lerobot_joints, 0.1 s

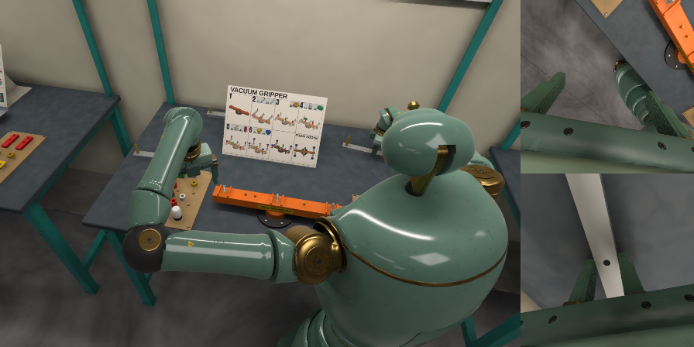R joints 80 43 -102 47 -106 72 -63, 579 -453 22, 10 -4 -99, -74 67 -10, 30. L joints 144 73 -120 109 152 -127 79, 387 400 340, 0 0 -100, 0 -100 0, 110. Torso joints 378. Base. Camera -230 487 1019, 63 -29 -72, -39 -92 3
{"right_j1.pos": 80.3, "right_j2.pos": 42.9, "right_j3.pos": -101.6, "right_j4.pos": 46.8, "right_j5.pos": -105.7, "right_j6.pos": 72.1, "right_j7.pos": -63.1, "right_grip.pos": 27, "left_j1.pos": 143.6, "left_j2.pos": 73.3, "left_j3.pos": -120.5, "left_j4.pos": 109.1, "left_j5.pos": 152.4, "left_j6.pos": -126.6, "left_j7.pos": 78.9, "left_grip.pos": 100, "t1.pos": 378.3, "forward.pos": 0.0, "left.pos": 0.0, "turn_left.pos": 0.0}

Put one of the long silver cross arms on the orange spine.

{"right_j1.pos": 82.6, "right_j2.pos": 45.0, "right_j3.pos": -102.4, "right_j4.pos": 51.6, "right_j5.pos": -107.1, "right_j6.pos": 73.4, "right_j7.pos": -61.3, "right_grip.pos": 16, "left_j1.pos": 143.7, "left_j2.pos": 73.5, "left_j3.pos": -120.5, "left_j4.pos": 109.2, "left_j5.pos": 152.5, "left_j6.pos": -126.8, "left_j7.pos": 79.0, "left_grip.pos": 100, "t1.pos": 378.3, "forward.pos": 0.0, "left.pos": -0.1, "turn_left.pos": 0.0}
